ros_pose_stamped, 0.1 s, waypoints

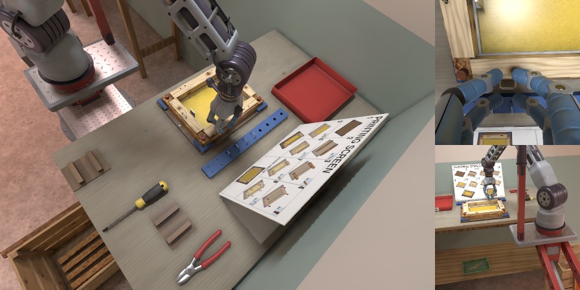R 808 280 904, 0 0 -100, 0 100 0, 10, tips 18 -13 147, 18 13 147, -18 14 147, -18 -14 147. Base. Camera 1036 -15 1505, -27 35 -90, 65 75 10
pose: {position: {x: 0.8079, y: 0.2805, z: 0.9045}, orientation: {x: 0.000, y: -1.000, z: 0.000, w: 0.002}}
gripper: {position: 0.0100}
thumb: {thumb_x: 0.0184, thumb_y: -0.0128, thumb_z: 0.1467}
index: {index_x: 0.0184, index_y: 0.0132, index_z: 0.1469}
middle: {middle_x: -0.0184, middle_y: 0.0139, middle_z: 0.1467}
ring: {ring_x: -0.0184, ring_y: -0.0141, ring_z: 0.1466}
base: {forward: 0.0000, left: 0.0000, turn_left: 0.000}

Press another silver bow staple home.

pose: {position: {x: 0.8071, y: 0.2808, z: 0.9047}, orientation: {x: -0.001, y: -1.000, z: 0.001, w: -0.001}}
gripper: {position: 0.0000}
thumb: {thumb_x: 0.0184, thumb_y: -0.0078, thumb_z: 0.1467}
index: {index_x: 0.0184, index_y: 0.0072, index_z: 0.1469}
middle: {middle_x: -0.0184, middle_y: 0.0089, middle_z: 0.1467}
ring: {ring_x: -0.0184, ring_y: -0.0091, ring_z: 0.1466}
base: {forward: -0.0001, left: 0.0000, turn_left: 0.000}
